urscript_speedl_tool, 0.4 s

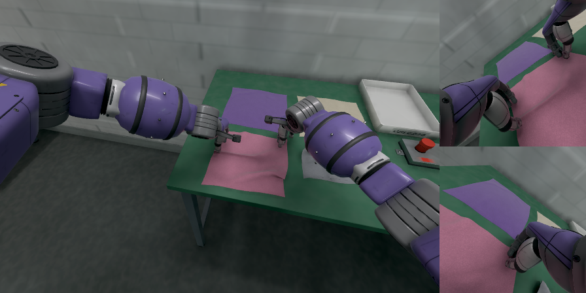R 215 526 463, -2 100 -8, 25 9 97, 6, tips 15 35 125, 21 54 124, 4 57 124, -10 40 66. L 3 507 435, 0 100 1, -25 1 -97, 32, tips 15 -24 125, 24 -70 125, 6 -70 125, -10 -40 66. Base. Head 12 50. Camera 540, 0 77 64, 100 0 0

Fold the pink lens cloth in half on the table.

speedl(in_tool([0.003, 0.022, -0.002, 0.00, 0.00, 0.00]), a=5) # right
rq_move(231) # right
set_thumb([0.000, 0.000, 0.000]) # right
set_index([0.000, 0.000, 0.000]) # right
set_middle([0.000, 0.000, 0.000]) # right
set_ring([0.000, 0.000, 0.000]) # right
speedl(in_tool([0.002, 0.022, 0.001, 0.00, 0.00, 0.00]), a=5) # left
rq_move(170) # left
set_thumb([0.000, 0.000, 0.000]) # left
set_index([0.000, 0.000, 0.000]) # left
set_middle([0.000, 0.000, 0.000]) # left
set_ring([0.000, 0.000, 0.000]) # left
set_base([0.000, 0.000, 0.000])
set_head([0.00, 0.00])
